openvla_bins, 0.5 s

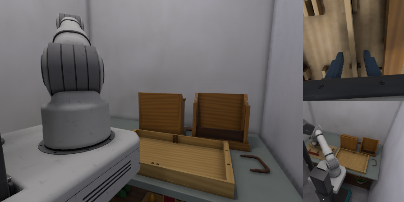R -443 157 939, 0 99 15, 39 -14 91, 38. Base. Camera 343, -1 -99 -15

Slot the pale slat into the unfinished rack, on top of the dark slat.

128 136 129 128 128 128 88 128 128 128
